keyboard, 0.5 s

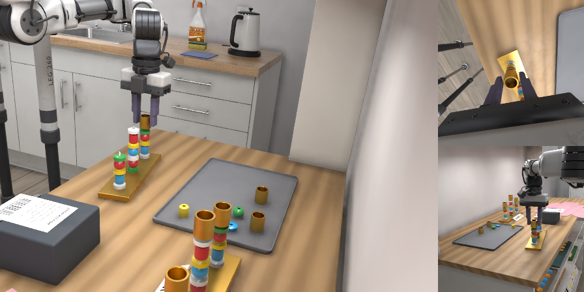R -154 318 927, 0 100 1, 95 0 -32, 35. Base. Camera 436, 3 37 93, 100 -9 0

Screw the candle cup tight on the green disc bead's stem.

> q60
